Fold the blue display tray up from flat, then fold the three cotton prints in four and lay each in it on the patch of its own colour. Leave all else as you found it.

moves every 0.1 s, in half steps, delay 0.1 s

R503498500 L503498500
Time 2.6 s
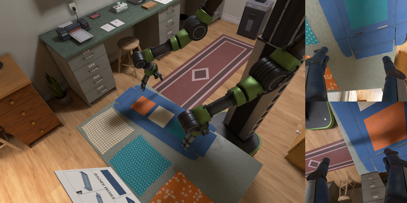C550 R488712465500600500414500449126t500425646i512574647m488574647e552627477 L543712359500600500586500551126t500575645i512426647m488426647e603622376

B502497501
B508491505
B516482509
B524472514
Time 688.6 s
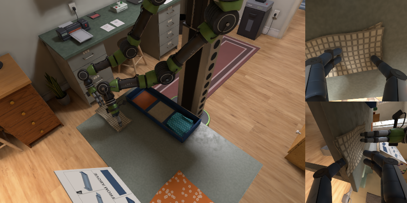C550 R402730439555534424520406472034t500474645i512525647m488525647e449678517 L432733410500600501548501412070t500544645i512457647m488457647e505669444

R503490495
R506496492
R507500489t500499500 Lt500500501
R505502493
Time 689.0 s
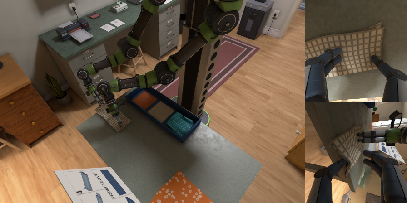C550 R403729438555534424520406472033t500475645i512525647m488525647e449678517 L432733410499600501548501412070t500544645i512457647m488457647e505669444

hold
Lm500499500
Lm500499500
Lm500499500
Rt500499500 Lm500501500
Rt500504500i500495500m500496500 Lm500501500
Ri500494500m500495500
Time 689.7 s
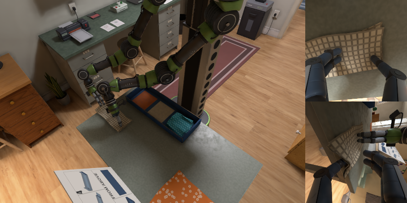C550 R403729438555534423520406472033t500475645i512525647m488525647e450678517 L432733410500600500548501412070t500544646i512457647m488457647e505669444

Rt500505500i500494500m500495500
R498502501t500505500i500494500m500495500
Rt500505500i500494500m500495500
Rt500505500i500494500m500495500
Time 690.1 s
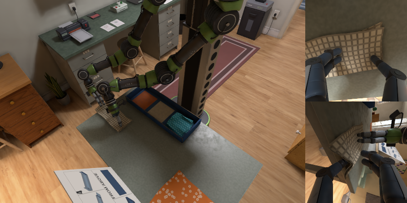C550 R403729438555534423520406472019t500481645i512516647m488518647e450679517 L432733410500600500548501412070t500544646i512457647m488457647e505669444

Rt500505500i500494500m500495500 Lt500501500
Rt500505500i500494500m500495500
Rt500505500i500494500m500495500
Rt500505500i500494499m500495500 Lm500499500
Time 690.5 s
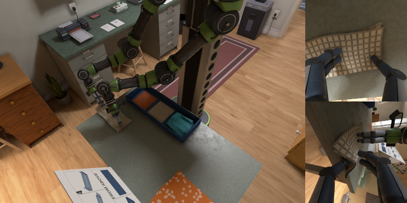C550 R403729438555534423520406472008t500486645i512510647m488513647e450679517 L432733410500600500548501412070t500544646i512457647m488457647e505669444

Rt500505500i500494499m500495500 Lm500499500
Rt500505500i500494500m500495500 Li500499499m500499500
Rt500505500i500495500m500495500 Lm500501500
Rt500505500i500495500m500494500 Lm500501500
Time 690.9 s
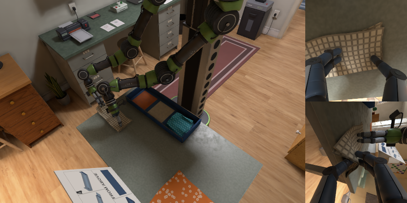C550 R403729438555534423520406472000t500491646i512505647m488508647e450679517 L432733410500600501548501412070t500544645i512457646m488457647e505669444

Rt500506500m500494500 Li500500501m500501500
Rt500503498i500496498m500498499 Lm500499500
Rt500508497i500492497m500494498 Lm500499500
Rt500512495i500489496m500491496 Lm500499500
Rt500512495i500489496 Lm500500501
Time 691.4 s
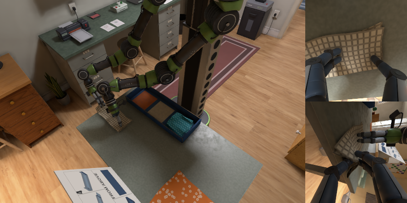C550 R403729438555534423520406472000t500492647i512504648m488505648e450679517 L432733410500600501548501412070t500544646i512458646m488457647e505669444

Lm500501500
Li500501500m500501500
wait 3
Lm500499500
hold
hold
Li500501499
hold
hold
Lt500500501
Lt500500501i500499501
R502498499501500502500 L500492503t500501500
R506492495507500505500 L500464503t500500499
R510484494511500509500 L510446494503506500500
R513480491510500512500 L529446478507516502500
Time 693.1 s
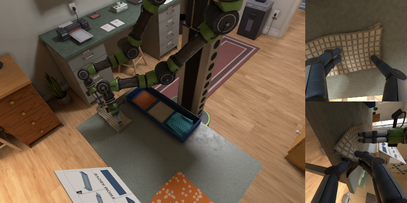C550 R404728437554537424522407470000t500492647i512504648m488505648e451679516 L432729409500600501548501412070t500544645i512457647m488457647e506670444

R515478490509500511500 L547458465508524504500
R515480487508500509500 L557468456511530504500
R514478486508500509500 L559470452511532504500
R512480487508500509500 L561472451511532504500
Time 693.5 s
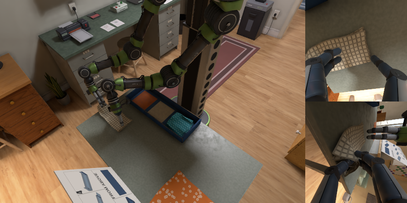C550 R407724435551544426527410465000t500492647i512504648m488505648e455681516 L440722403498600507534507406070t500544645i512457647m488457647e515677442

R515480487509500508500 L561472451510532502500
R515482487509500508500 L559474452508530504500
R515482487509500508500 L558476454505530506500
R517484486508498509500 L555482456499528511500
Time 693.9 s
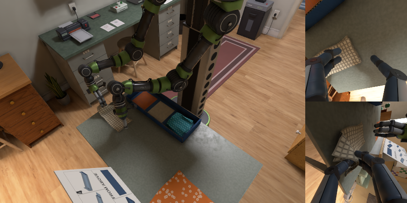C550 R409721432549550429531414460000t500492647i512504648m488505648e457682515 L450718395497599512518513402070t500544645i512457647m488457647e523681439

R517484486508498509500 L554486459493526516500
R518484484508500509500 L551488462488524520500
R518484484508500509500 L551490462487522522500
R517484486508500509500 L550490460487522522500
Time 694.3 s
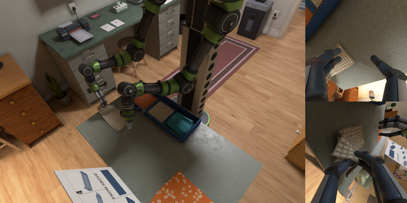C550 R412718429546556431536417457000t500492647i512504648m488505648e460683514 L458715388489599509503509400070t500544645i512457647m488457647e534687440

R518486484509500508500 L549492461487522522500
R518486484509500508500 L549492461487522522500
R518488484509500508500 L550492460487524522500
R520490483508500509500 L551490462487524522500
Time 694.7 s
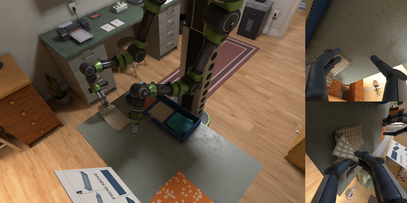C550 R415716427544562435540421453000t500492647i512504648m488505648e461683512 L466714381478597505489502401070t500544645i512457647m488457647e545691442

R520492483508500509500 L551490462487524522500
R521494482508500509500 L549490461487522522500
R519496482508500509500 L541492468489518518500
R520496480508500509500 L526496481
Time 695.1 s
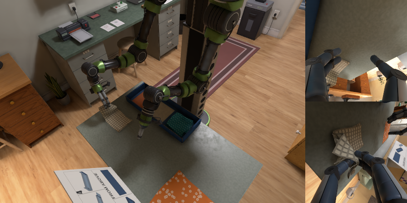C550 R418715424540567437544426449000t500492647i512504648m488505648e463683510 L473712374467594502477494403070t500544645i512457647m488457647e555693445

R519494482508500506500 L512500492497506505500
R521494482509500508500
R517496486
hold
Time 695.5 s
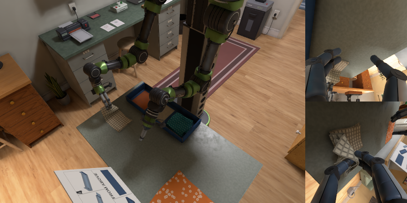C550 R421714420537572441547431445000t500492647i512504648m488505648e465683507 L475712373465594501475492404070t500544645i512457647m488457647e556693445

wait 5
Ri500490495
R501502504 L501502504
hold
hold
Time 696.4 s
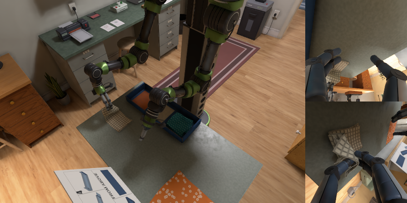C550 R422713420537572441547431445000t500492647i512504648m488505648e465683507 L475712373465594501475492404070t500544645i512457647m488457647e557694445

hold
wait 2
R507502496505498506500 L502502506
R515502487510498512500 L505502509500502500500
R523500481513498515500 L508502509
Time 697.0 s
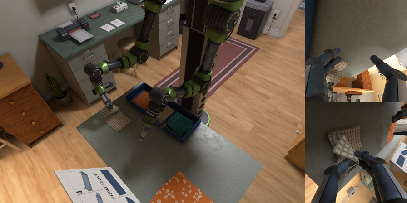C550 R422714420536573442548432444000t500492647i512504648m488505648e466683506 L475712373465594501475492404070t500544645i512457647m488457647e557694446

R526500478514500517500 L509502511
R526502478514500517500 L509502511500502500500
R526502478514500517500 L508502512500504500500
R523506478516500515500 L508502512
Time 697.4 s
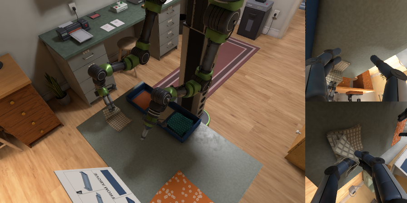C550 R427714415528581449555443439000t500492647i512504648m488505648e468682503 L477712374465594502473492404070t500544645i512457647m488457647e559694447

R524510479517500517500 L508502512
R523514481517500517500 L508502512500502500500
R523514481517500517500 L509502511500504500500
R523516481514500517500 L509502511
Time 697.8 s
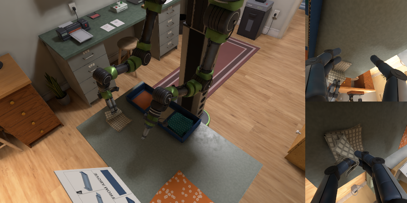C550 R430716412521588457560454434000t500492647i512504648m488505648e471681499 L479713376465594503472492404070t500544645i512457647m488457647e560694448

R523516481514500517500 L509502511
R523518481514500517500 L509504511499502498500
R521520482517500517500 L508504512
R520522483517500517500 L508504512500504500500
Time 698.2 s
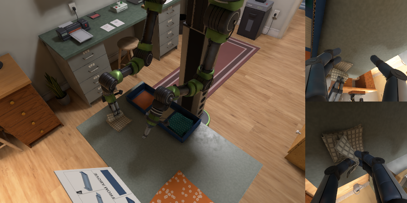C550 R433718409513592464563464431000t500492647i512504648m488505648e474680495 L480713377465594503470492405070t500544645i512457647m488457647e561694449

R520524486517500517500 L508502512
R520524486516500518500 L509502511500504500500
R520524486517500520500 L509502511
R520524486517500520500 L509502511
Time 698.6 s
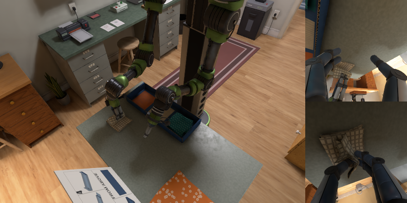C550 R436722406504596473566477428000t500492647i512504648m488505648e476678490 L482713378465594503469492405070t500544645i512457647m488457647e563695451

R518526487518500519500 L509502511500502500500
R517526489517500517500 L508504512500504500500
R515528490516500515500 L508504512
R510520494510500512500
